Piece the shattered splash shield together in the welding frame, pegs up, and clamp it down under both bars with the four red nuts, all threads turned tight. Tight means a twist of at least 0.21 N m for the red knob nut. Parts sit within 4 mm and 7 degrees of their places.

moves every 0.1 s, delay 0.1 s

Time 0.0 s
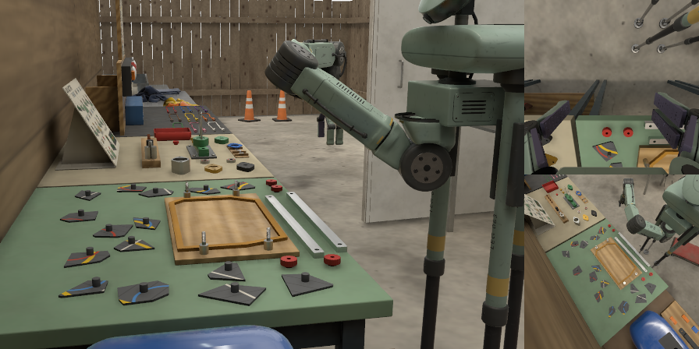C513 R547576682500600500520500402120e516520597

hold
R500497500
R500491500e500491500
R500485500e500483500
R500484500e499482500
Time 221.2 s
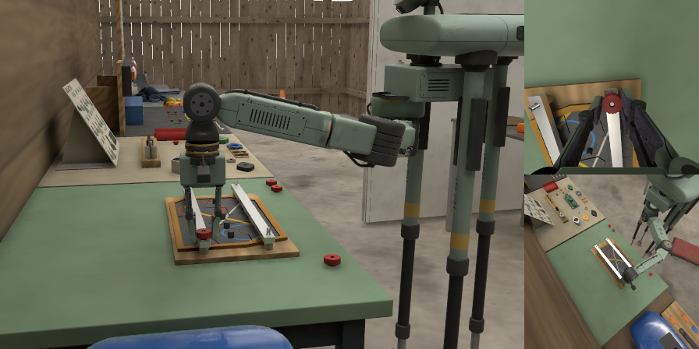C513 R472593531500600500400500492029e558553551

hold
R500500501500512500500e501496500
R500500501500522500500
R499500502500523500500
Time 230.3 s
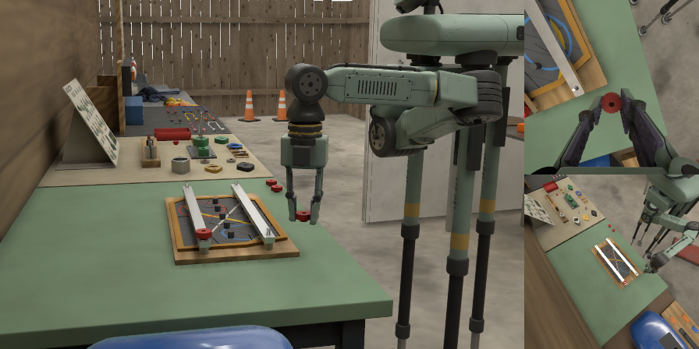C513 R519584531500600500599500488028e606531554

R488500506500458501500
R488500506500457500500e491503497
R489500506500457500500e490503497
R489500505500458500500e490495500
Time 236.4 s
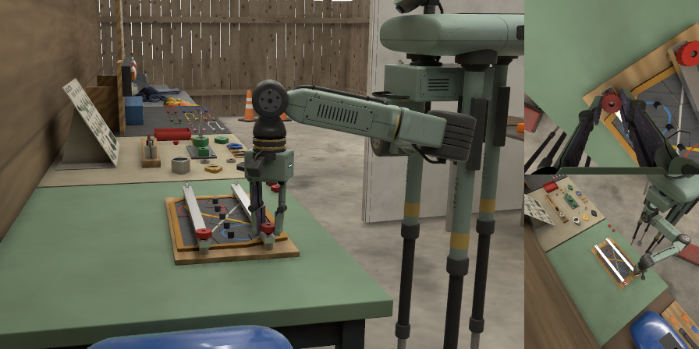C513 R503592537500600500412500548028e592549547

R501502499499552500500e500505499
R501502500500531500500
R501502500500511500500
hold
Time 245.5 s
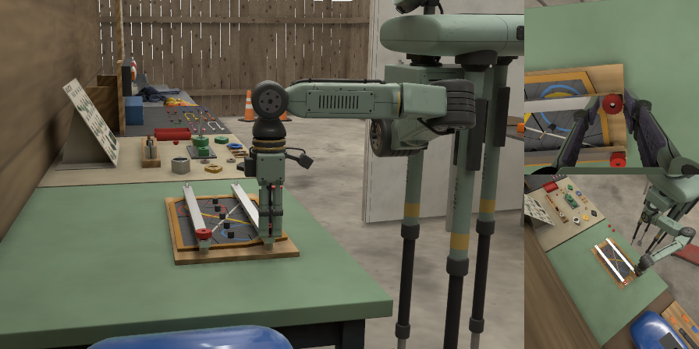C513 R503592537500600500520500402039e593536551

R499500500500444501500
R500500500500445500500
R500500500500444500500e500502499
R499500500500446501500
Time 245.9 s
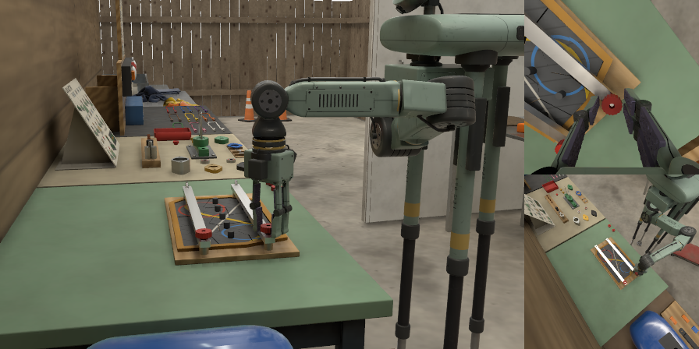C513 R503592537500600500587499451039e593534551

R500501500500445500500
R501500500500444500500e500501500
R500499500500444500500
R500500499500444500500e500500500
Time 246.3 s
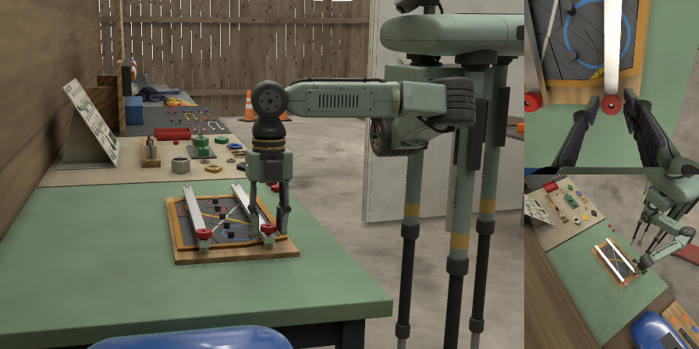C513 R503592537500600500595500532039e593535551

R500500500500445500500e500502499
R500500500500445501500
R500500500500448500500
R500500500500467500500e499491503
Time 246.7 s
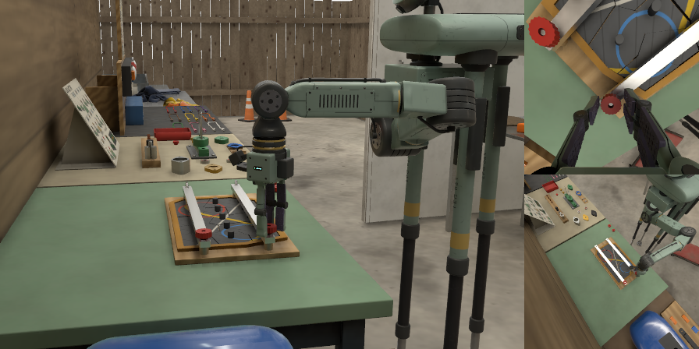C513 R503592537500600500540500592039e593535551

hold
hold
hold
R500500500500512500483
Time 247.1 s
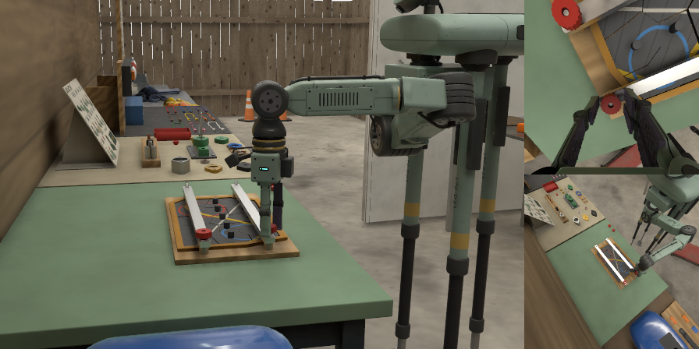C513 R503592537500600500522500598039e593532552

R500500500500525500500
R500500500500539500500e500509497
R500500500500550500500
R500500501500555500500e499512496
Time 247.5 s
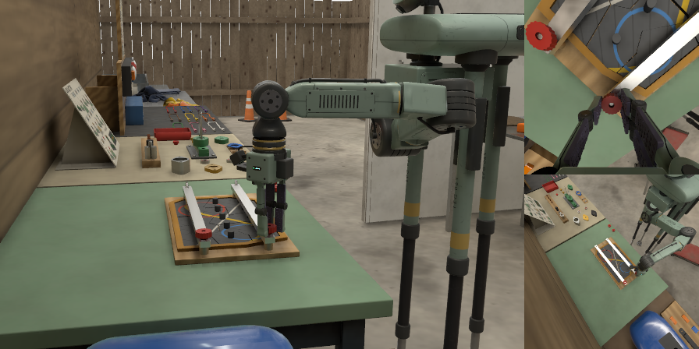C513 R503592537500600500562500578029e593535551

R500500501500555500500
R500500501500555500500e499511497
R500500501500556499490
R500500501500556499500e498511497
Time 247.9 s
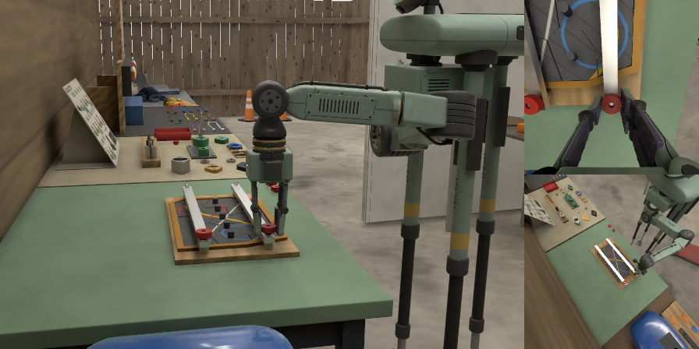C513 R503592537500600500600500506029e593541549

R500500501500556500500
R500500501500557500500e499508498
R500500501500555499500
R500500502500556499500e497509498
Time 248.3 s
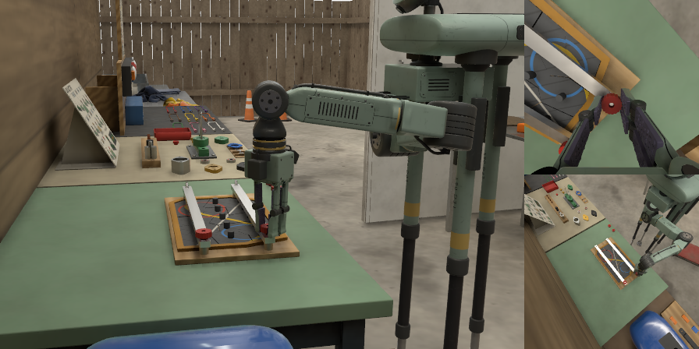C513 R503592537500600500570500429029e592545548

R500500502500555500500e500506499
R500500502500556500500
R500500501500556500500e500506499
R500500502500556500500e501494501
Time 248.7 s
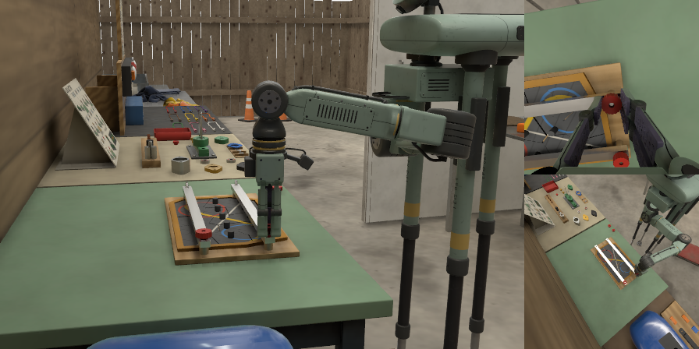C513 R503593537500600500494500400028e591549547

R500500502500555500500e501494501
R500500502500557500500e500501500
R500500502500556500500
R500500502500556500500e500505499
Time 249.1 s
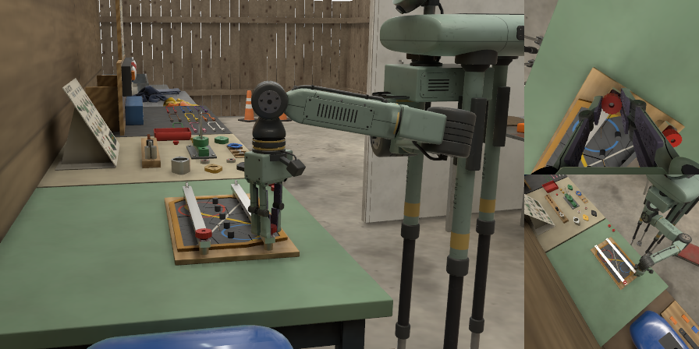C513 R503593537500600500421500438028e592548547

R500500501500555500500e502490502
R500500501500555500500e501493501
R500500501500556500500e501502500
R500500501500556500500
